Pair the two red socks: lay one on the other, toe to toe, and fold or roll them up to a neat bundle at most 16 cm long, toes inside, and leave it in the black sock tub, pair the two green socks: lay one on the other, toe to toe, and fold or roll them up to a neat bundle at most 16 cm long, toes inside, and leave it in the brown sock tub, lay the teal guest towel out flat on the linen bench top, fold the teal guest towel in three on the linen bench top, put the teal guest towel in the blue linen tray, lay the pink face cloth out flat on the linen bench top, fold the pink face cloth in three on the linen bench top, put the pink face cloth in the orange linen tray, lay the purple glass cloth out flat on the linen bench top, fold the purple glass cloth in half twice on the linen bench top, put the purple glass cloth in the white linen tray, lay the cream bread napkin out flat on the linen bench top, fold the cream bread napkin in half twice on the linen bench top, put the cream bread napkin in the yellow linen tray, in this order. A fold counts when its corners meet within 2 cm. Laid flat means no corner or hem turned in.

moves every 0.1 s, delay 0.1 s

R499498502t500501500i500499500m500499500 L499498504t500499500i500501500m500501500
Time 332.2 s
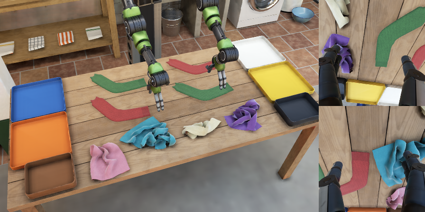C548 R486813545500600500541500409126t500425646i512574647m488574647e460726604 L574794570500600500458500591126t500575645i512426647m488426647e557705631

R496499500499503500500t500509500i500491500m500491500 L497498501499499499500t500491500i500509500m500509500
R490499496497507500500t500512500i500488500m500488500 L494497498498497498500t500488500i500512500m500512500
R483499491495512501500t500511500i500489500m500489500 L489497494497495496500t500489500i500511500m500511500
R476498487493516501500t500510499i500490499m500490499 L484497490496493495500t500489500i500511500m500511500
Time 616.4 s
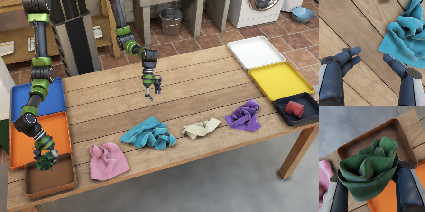C548 R357816442498593463400501507015t500485644i512517646m488517646e336768551 L485810552527595484451500413047t500533646i512468647m488469647e438783648

R500499502
hold
hold
hold
R499504499
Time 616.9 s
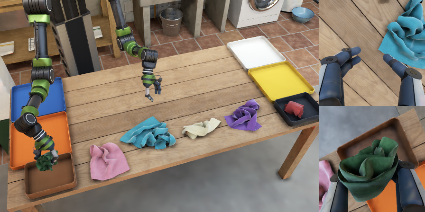C548 R357816442498593463400501507015t500485644i512517646m488517646e336769551 L485810552527595484451500413047t500533646i512468647m488469647e438785648

R498510497
R496518495
R495524494
R496528494
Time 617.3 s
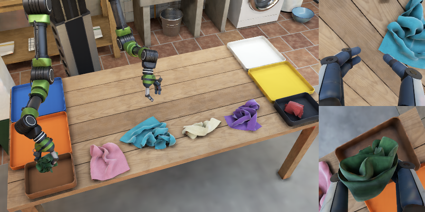C548 R356819441498593463400500507015t500485644i512517646m488517646e335768550 L485810552527595484451500413047t500533646i512468647m488469647e438785648

R497530496
R499531499
R499531501
R500530502
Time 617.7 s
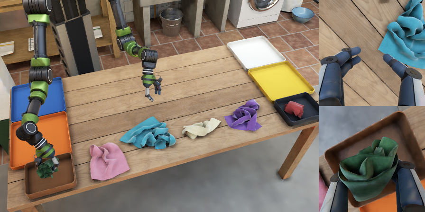C548 R355829439498593463400501507015t500485644i512517646m488517646e335766547 L485810552527595484451500413047t500533646i512468647m488469647e438785648

R500527502
R500522502
R500516502
R500510502
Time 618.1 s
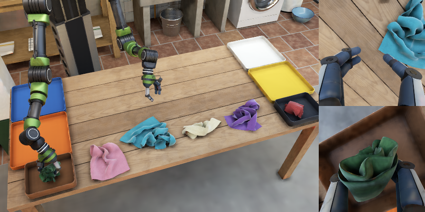C548 R355838439498593463400501507015t500485644i512517646m488517646e335763545 L485810552527595484451500413047t500533646i512468647m488469647e438785648

hold
R500500502500501500500
hold
R501499502
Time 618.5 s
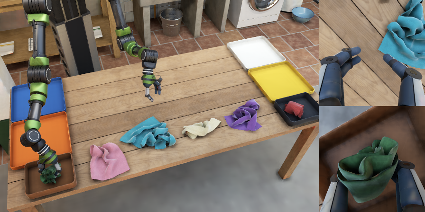C548 R355841439498593463400501507015t500485644i512517646m488517646e335762544 L485810552527595484451500413047t500533646i512468647m488469647e438785648

hold
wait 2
Rm500496499
Rt500493502i500507502m500507502
R500498501t500471504i500528503m500528503
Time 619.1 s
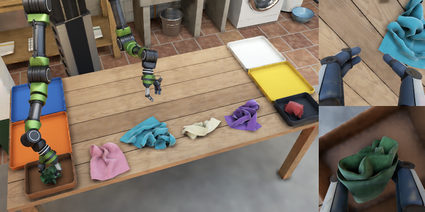C548 R355841439498593463400500508015t500485644i512517646m488517646e335762544 L485810552527595484451500413047t500533646i512468647m488469647e438785648

Rt500456501i500541500m500540500
Rt500461498i500535498m500536498
Rt500477497
hold
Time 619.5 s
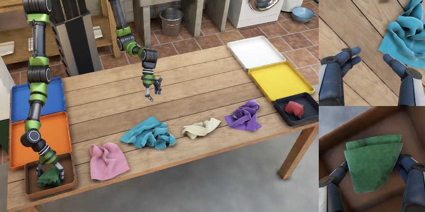C548 R355841439498593463400501508096t500443646i512555647m488555648e335762543 L485810552527595484451500413047t500533646i512468647m488469647e438785648

Rt500498500
Rm500501500
R500498502i500501500
R500497502
hold
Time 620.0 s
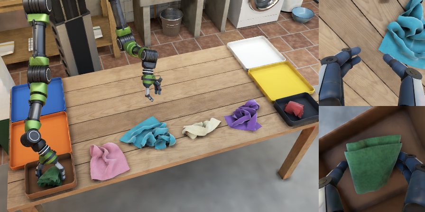C548 R355841439498593463400501508105t500438646i512560646m488561647e335762543 L485810552527595484451500413047t500533646i512468647m488469647e438785648

hold
hold
R500498502
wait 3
R500498502
R500494502
R500486502
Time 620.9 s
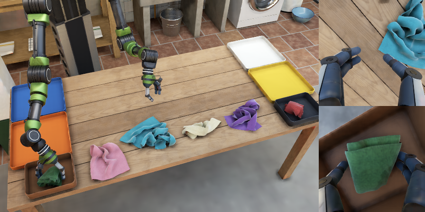C548 R355841439498593463400501508106t500438646i512561646m488561647e335762544 L485810552527595484451500413047t500533646i512468647m488469647e438785648

R499476503
R499466504
R499460506
R499455507
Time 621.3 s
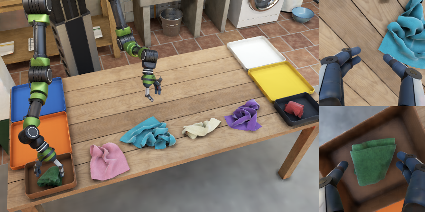C548 R355834439498593463400501508105t500438646i512561646m488561647e335765546 L485810552527595484451500413047t500533646i512468647m488469647e438785648

R500455510
R503455512
R505459516
R508462518
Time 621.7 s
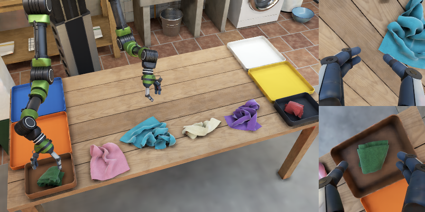C548 R355820442498593463400501508105t500438646i512561646m488561647e335769551 L485810552527595484451500413047t500533646i512468647m488469647e438785648

R508469519
R507475516
R505483512
R503490507
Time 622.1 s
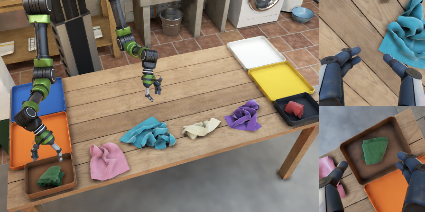C548 R357810447497593463400501508105t500438646i512561646m488561647e336772555 L485810552527595484451500413047t500533646i512468647m488469647e438785648

hold
hold
hold
R511498507501499500500t500504500i500495500m500496500 L500500500500499501500t500496500i500504500m500504500
R523498513502498500500t500511500i500487500m500488500 L499501499501498501500t500497499i500503499m500503499
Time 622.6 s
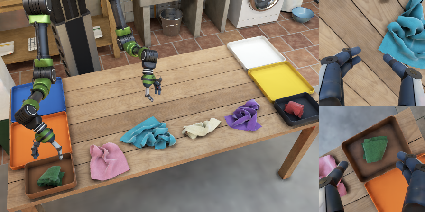C548 R358809448497593463400501508105t500438646i512561646m488561647e336773555 L485810552527595484451500413047t500533646i512468647m488469647e438785648

R538498520503497500500t500511500i500487500m500488500 L498502497501497502500t500497500i500503500m500503500
R548498526505497500500t500511500i500487500m500488500 L497503495502497503500t500497499i500502499m500503499
R555498529506497500500t500511500i500487500m500488500 L496504493502496504500t500501500i500499500m500500501
R558499531506497500500t500511500i500487500m500488500 L496505492502496505500t500497500i500503500m500503500
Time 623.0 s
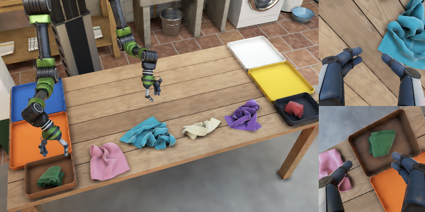C548 R367809453498594466400500505082t500449646i512548646m488549647e340774557 L485811551526596486453500412040t500529645i512472646m488472646e439784647

R558500532506497500500t500511500i500488500m500488500 L496505492502495505500t500500501i500500501m500499500
R557501533506497500500t500512500i500488500m500488500 L496506492502495505500
R556501533506496500500t500512500i500495500m500490500 L496507491502495505500t500501500m500499500
R556502534506496500500t500505500i500495500m500495500 L496507491502495505500
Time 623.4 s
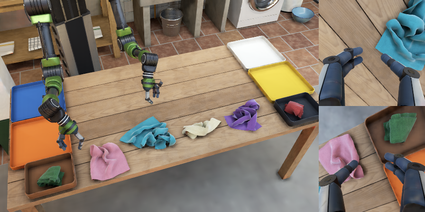C548 R386809463499596472400500502054t500463646i512533646m488535647e347776561 L483813548521597490457500409039t500529646i512472647m488472647e440782643

R555501534505495499500i500499500m500499500 L497508490502495505500
R555501534505494499500t500504499i500495500m500497500 L497509490502495505500
R555503534505494499500t500503500i500498500m500498500 L498510490502494505500
R556506534505494499500t500504499i500498500m500497499 L498510489502494505500
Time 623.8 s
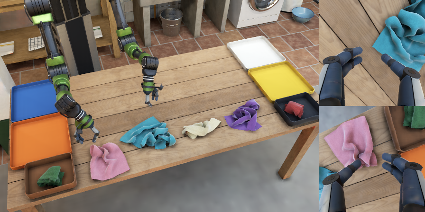C548 R403810474500598478400500497043t500469646i512529646m488530647e353776564 L482816544516599493463500407040t500529645i512472647m488472647e441780640

R555510534506494500500t500500501i500501500m500499500 L499512489502494505500
R555515533507494500500t500499500 L499514488502494505500
R553519532508495500500t500499500 L498515488501494506500
R552524531508496500500 L498516488501494506500
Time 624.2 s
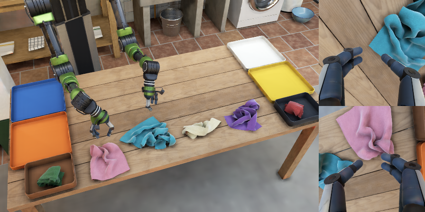C548 R421813485502599484400500490039t500471646i512528646m488528647e360775565 L482820540510599497469500405040t500529645i512472647m488472647e443778636

R550527531509497501500 L498516488501494506500
R547529530509497501500 L498517489501494506500
R538526526508498501500 L498515490501495505500
R528521521506498501500 L499513493500496504500
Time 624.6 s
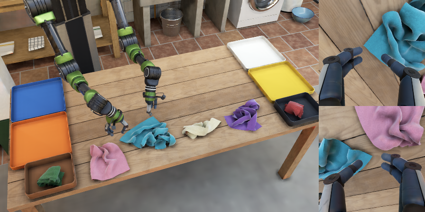C548 R438821494501600494401500486040t500471645i512528646m488528647e368771565 L481826536504600499476500403040t500529645i512472647m488472647e444774632

R517512513504499500500 L499507496500497502500
hold
hold
R500500502
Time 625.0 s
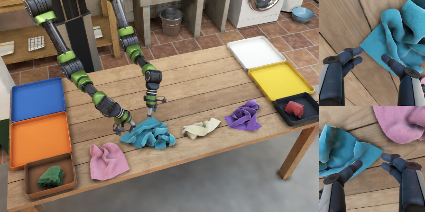C548 R445827500500600500401500485040t500471645i512528646m488528647e372769565 L481829534500600500479500402040t500529645i512472647m488472647e445773630

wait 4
R499499500
hold
hold
R499499501
hold
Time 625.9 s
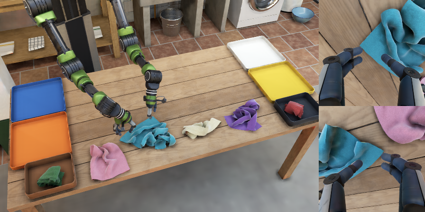C548 R445827500500600500401500485040t500471645i512528646m488528647e373769564 L481829534500600500479500402040t500529645i512472647m488472647e445773630

hold
R500504502 L499503501
R501509504500499500500 L499507500500499500500
R502516505500498500500 L499513500500498500500
R502521505500497500500 L499517500500497500500
R502525505500496500500 L499520500500497500500
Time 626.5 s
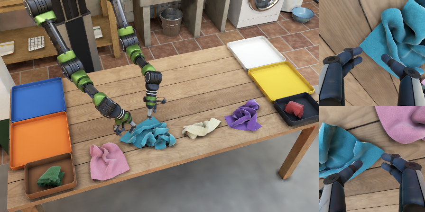C548 R445830500500600500401500484040t500471645i512528646m488528647e373769565 L481831534500600500480500402040t500529645i512472647m488472647e445773629

R502526504 L499522500500497500500
R501527503500497500500 L499524500
R500526503 L499524500499498500500
R499521502 L499521501
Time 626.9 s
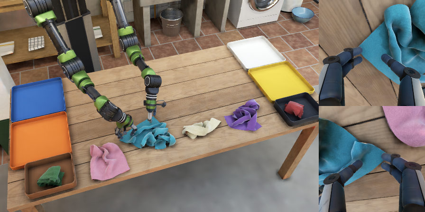C548 R446838501500600500402500481040t500471645i512528646m488528647e374767563 L481838534500600500483500401040t500529645i512472647m488472647e445772629

R499515502 L499515501
R499508501 L499509501
hold
Ri500499500
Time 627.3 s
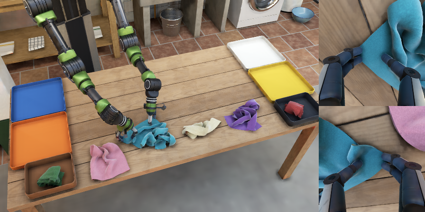C548 R446844501500600500402500480040t500471645i512528646m488528647e375765562 L481844533500600499485499401040t500529645i512472647m488472647e446771628

Li500501499
hold
hold
R501502502t500505500i500496500m500495500 L499501500t500495500i500504500m500505500
R503502502 L499501498
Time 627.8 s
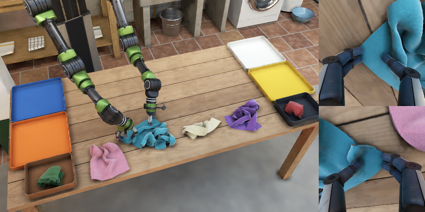C548 R446844501500600500402500480040t500471645i512528646m488527647e376765562 L480844533500600499485499401039t500529645i512472646m488472646e446771628

R505502503i500496500m500495500 L499501496
R506502503t500505500i500496500m500495500 L498501494t500495500i500504500m500505500
R506502503t500504500i500496500m500495500 L498501494t500496500i500504500
R505502503t500504500i500496500m500495500 L498501495t500496500m500504500
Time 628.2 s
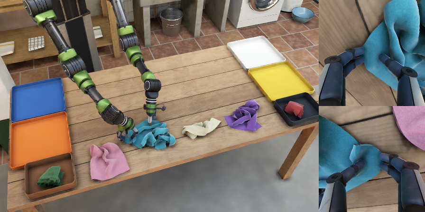C548 R448844502500600500402500480028t500478645i512524646m488522646e377763561 L480844532500600499485499401028t500522645i512476646m488477646e446770626

Rt500504500i500496500m500495500 Lt500496500i500504500m500504500
Rt500503501i500496501 Lt500496500i500504500m500504500
Rt500503501m500496500 Lt500496500m500504500
Rt500504500i500496500m500496500 Lt500496500i500504500m500504500
